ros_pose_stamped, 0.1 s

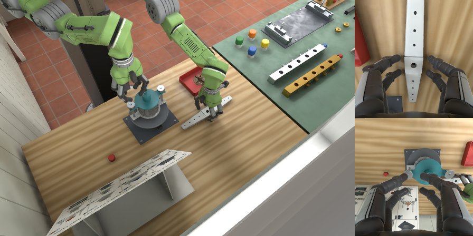R 514 -50 232, 0 1 -100, -1 100 1, 24, tips 18 -20 146, 18 20 147, -18 20 146, -18 -20 146. L 625 214 19, 0 0 -100, 100 0 0, 56, tips 18 36 147, 18 -36 147, -18 -36 147, -18 36 147. Base. Camera 1019 -218 901, -43 30 -85, 58 82 0
right_pose: {position: {x: 0.5140, y: -0.0497, z: 0.2325}, orientation: {x: -0.007, y: 1.000, z: 0.003, w: 0.002}}
right_gripper: {position: 0.0242}
right_thumb: {thumb_x: 0.0182, thumb_y: -0.0197, thumb_z: 0.1461}
right_index: {index_x: 0.0184, index_y: 0.0205, index_z: 0.1466}
right_middle: {middle_x: -0.0184, middle_y: 0.0200, middle_z: 0.1464}
right_ring: {ring_x: -0.0184, ring_y: -0.0203, ring_z: 0.1464}
left_pose: {position: {x: 0.6248, y: 0.2135, z: 0.0187}, orientation: {x: 0.705, y: 0.709, z: 0.000, w: 0.001}}
left_gripper: {position: 0.0559}
left_thumb: {thumb_x: 0.0182, thumb_y: 0.0362, thumb_z: 0.1470}
left_index: {index_x: 0.0184, index_y: -0.0357, index_z: 0.1466}
left_middle: {middle_x: -0.0184, middle_y: -0.0356, middle_z: 0.1466}
left_ring: {ring_x: -0.0184, ring_y: 0.0355, ring_z: 0.1467}
base: {forward: 0.0000, left: 0.0000, turn_left: 0.000}

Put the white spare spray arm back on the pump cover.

right_pose: {position: {x: 0.5134, y: -0.0654, z: 0.2096}, orientation: {x: -0.008, y: 1.000, z: -0.001, w: 0.000}}
right_gripper: {position: 0.0239}
right_thumb: {thumb_x: 0.0184, thumb_y: -0.0193, thumb_z: 0.1459}
right_index: {index_x: 0.0184, index_y: 0.0207, index_z: 0.1467}
right_middle: {middle_x: -0.0184, middle_y: 0.0201, middle_z: 0.1466}
right_ring: {ring_x: -0.0184, ring_y: -0.0205, ring_z: 0.1465}
left_pose: {position: {x: 0.6248, y: 0.2140, z: 0.0185}, orientation: {x: 0.705, y: 0.709, z: 0.000, w: 0.001}}
left_gripper: {position: 0.0557}
left_thumb: {thumb_x: 0.0182, thumb_y: 0.0364, thumb_z: 0.1470}
left_index: {index_x: 0.0184, index_y: -0.0354, index_z: 0.1465}
left_middle: {middle_x: -0.0184, middle_y: -0.0357, middle_z: 0.1466}
left_ring: {ring_x: -0.0184, ring_y: 0.0361, ring_z: 0.1471}
base: {forward: -0.0001, left: 0.0000, turn_left: 0.000}
